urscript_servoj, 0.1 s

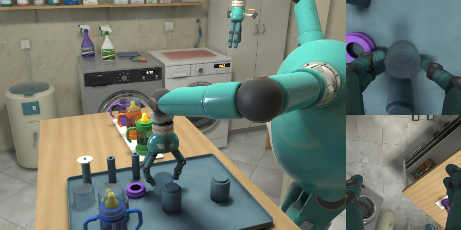R joints 0 136 38 107 138 -92 -51, 336 -284 338, 0 0 -100, 0 100 0, 126, tips 0 -75 146, 12 74 147, -12 74 147. L joints 68 96 -67 110 -85 75 -112, 401 421 50, -1 1 -100, -80 -60 0, 55, tips 0 37 146, 12 -36 147, -12 -35 147. Torso joints 468. Base. Camera 87 1192 580, 32 -87 -37, -94 -35 0
servoj([-0.0019, 2.3708, 0.6656, 1.8664, 2.4119, -1.6082, -0.8929]) # right
rq_move(0) # right
set_thumb([0.000, -0.075, 0.146]) # right
set_index([0.012, 0.074, 0.147]) # right
set_middle([-0.012, 0.074, 0.147]) # right
servoj([1.1938, 1.6685, -1.1665, 1.9121, -1.4806, 1.3054, -1.9562]) # left
rq_move(143) # left
set_thumb([0.000, 0.037, 0.146]) # left
set_index([0.012, -0.036, 0.147]) # left
set_middle([-0.012, -0.035, 0.147]) # left
set_torso([0.468])
set_base([0.000, 0.000, 0.0000])

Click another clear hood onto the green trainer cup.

servoj([1.2005, 1.6735, -1.1609, 1.9138, -1.4731, 1.3162, -1.9575]) # left
rq_move(178) # left
set_thumb([0.000, 0.026, 0.144]) # left
set_index([0.012, -0.029, 0.145]) # left
set_middle([-0.012, -0.029, 0.146]) # left
